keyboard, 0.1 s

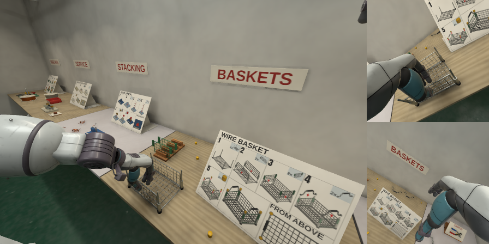R 298 -72 259, 0 100 0, 59 0 81, 119, tips 21 -13 152, 30 130 154, 6 130 155. L -161 464 427, -2 100 3, -59 1 -81, 16, tips 22 -40 153, 30 -76 154, 6 -76 154. Base. Head 36 25. Camera 1411, 0 42 91, 100 0 0

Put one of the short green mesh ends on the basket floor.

L> d2 r11 w8
